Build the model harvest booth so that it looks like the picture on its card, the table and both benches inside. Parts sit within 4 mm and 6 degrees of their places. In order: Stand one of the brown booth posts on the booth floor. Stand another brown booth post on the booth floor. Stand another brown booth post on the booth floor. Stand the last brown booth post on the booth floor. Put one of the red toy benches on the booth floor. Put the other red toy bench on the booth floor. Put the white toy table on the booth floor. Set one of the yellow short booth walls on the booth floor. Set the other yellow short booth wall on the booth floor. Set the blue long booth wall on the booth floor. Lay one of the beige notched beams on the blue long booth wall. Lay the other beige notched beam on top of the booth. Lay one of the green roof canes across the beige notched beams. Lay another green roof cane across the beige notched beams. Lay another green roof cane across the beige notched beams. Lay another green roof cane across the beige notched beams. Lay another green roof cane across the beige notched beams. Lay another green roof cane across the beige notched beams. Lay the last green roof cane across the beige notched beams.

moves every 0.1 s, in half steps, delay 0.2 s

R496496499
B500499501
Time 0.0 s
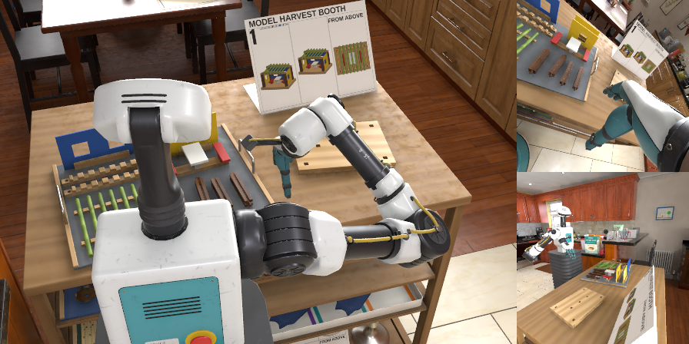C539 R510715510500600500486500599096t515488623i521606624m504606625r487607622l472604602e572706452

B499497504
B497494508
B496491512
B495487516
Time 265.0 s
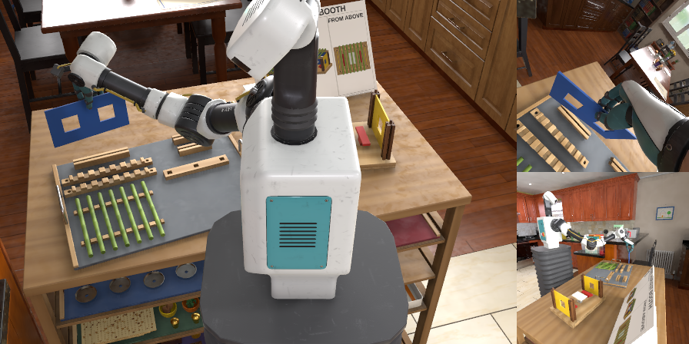C539 R381711587500600501434500575000t518541624i524555625m505553625r487551621l472551609e464688530

R487468472497470500500
R487470472499470502500t498532483i496481491r501496498
R487468472500468500500
R487466472500470500500
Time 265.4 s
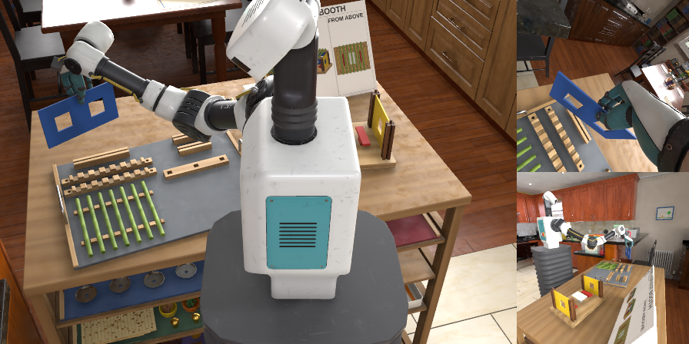C539 R377705582500600500419500558000t517541624i523555625m505553625r488551621l472551609e463686531

R487468472500470500500
R487472474500472500500i500479490r500498499
R490476477499478502500
R494480482499484502500
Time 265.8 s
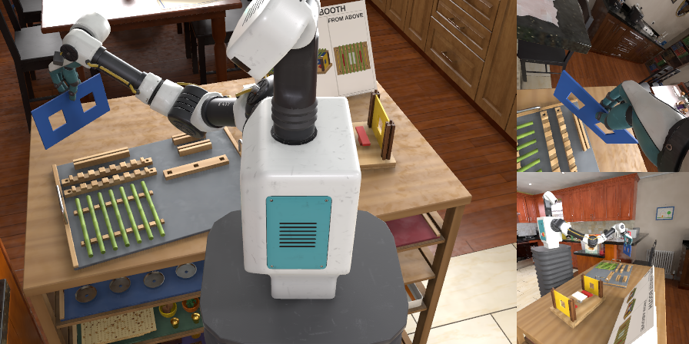C539 R374699576501600500408501539000t516541624i520555625m505553625r488550620l472551609e460683531

R497484488500490500500
R499490492498494499500
hold
hold
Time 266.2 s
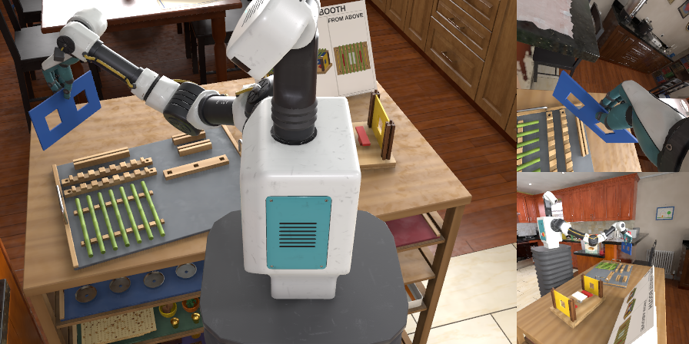C539 R372697574501600499405501530000t516541624i520555625m505553625r488550620l472551609e458681530

hold
B500500498
R502494497502500501500 B500500492
B500500483
B500500473
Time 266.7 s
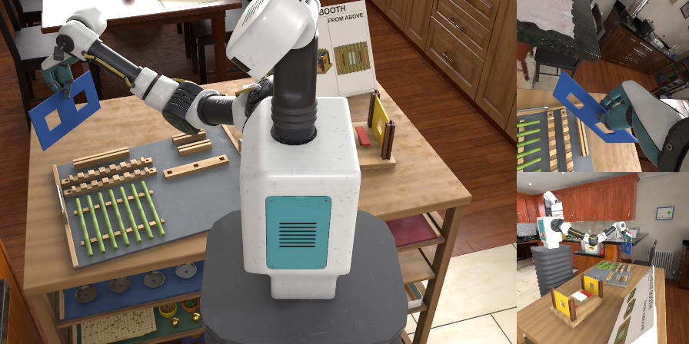C539 R373697574501600499405501531000t516541624i520555625m505553625r488550620l472551609e459681531

B500500464
B500500455
Rt498531484r501498500 B500500447
B500500440
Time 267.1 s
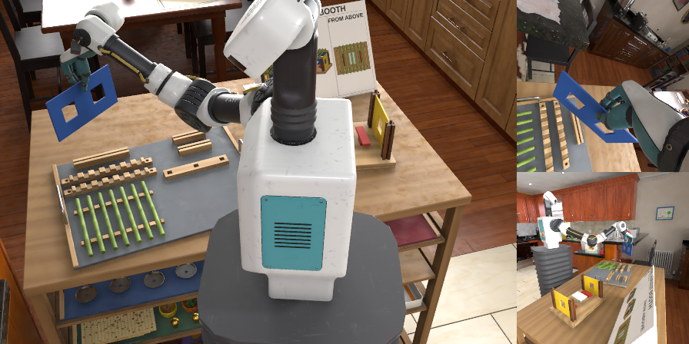C539 R390697589500600500409501541000t516541624i520555625m505553625r488550620l472551609e470681536

B500500434
B500500429
B500500425
B500500422
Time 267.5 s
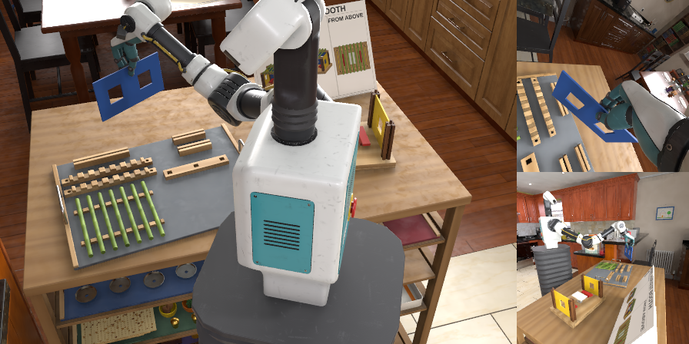C539 R419697606500600500417501556000t516541624i520555625m505553625r488550621l472551609e492681541

B500500420
B500500420
B500500421
B500500423
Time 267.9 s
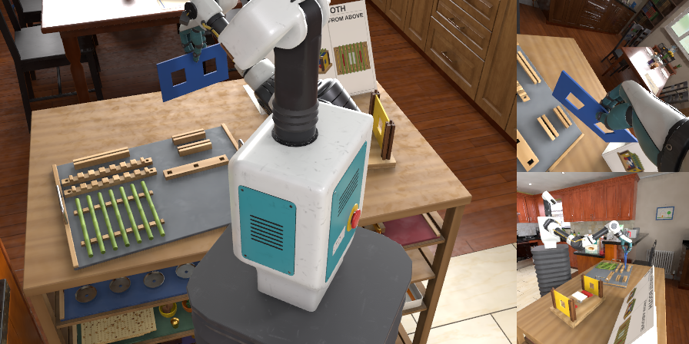C539 R464697622500600499433500574000t516541624i520555625m505553625r488550621l472551609e520681541

B500500427
B500500432
B500500437
B500500444
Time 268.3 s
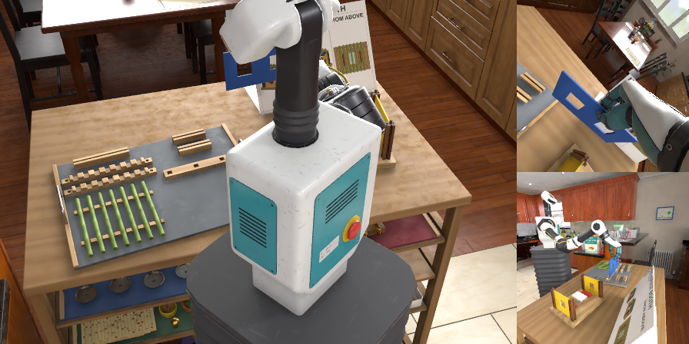C539 R510697627500600499452500587000t516541624i520555625m505553625r488550621l472551609e545681536

B500500451
B500500459
B500500468
B500500478
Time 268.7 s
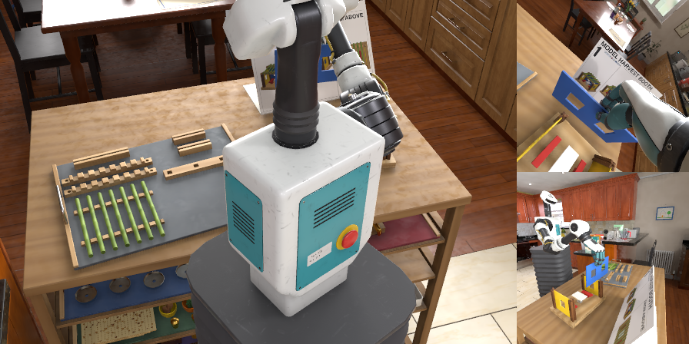C539 R543697624500600499467500594000t516542624i520555625m505553625r488550621l472551609e561681529

B500500487
hold
hold
hold
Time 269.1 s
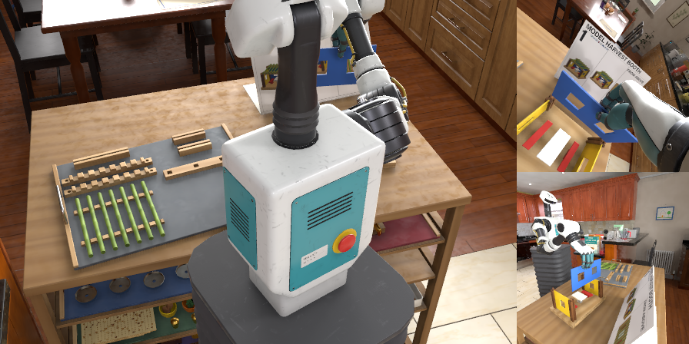C539 R554697622500600500472500596000t516542624i520555625m505553625r488550621l472551609e565681527

hold
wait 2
R501498496
R501500496503500500500
R501502496504498498500
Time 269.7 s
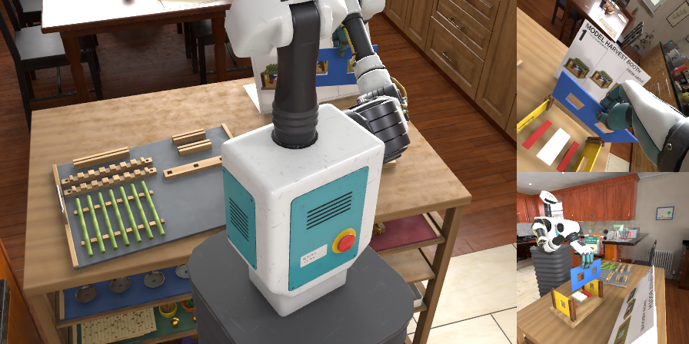C539 R554697622500600499472500596000t516542624i520555625m505553625r488550621l472551609e565681527

R501506493504498498500
R501508493506498499500
R501508493506498499500
R499506494
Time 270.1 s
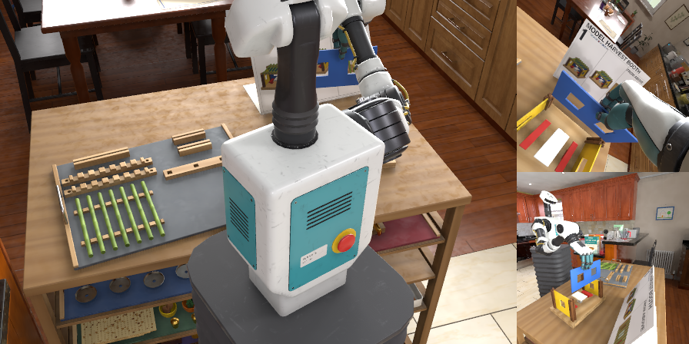C539 R554699622501600502471498596000t516542624i520555625m505553625r488550621l472551609e568684525

R499506494503498500500
R500508497
R501508496501500498500
R501506496
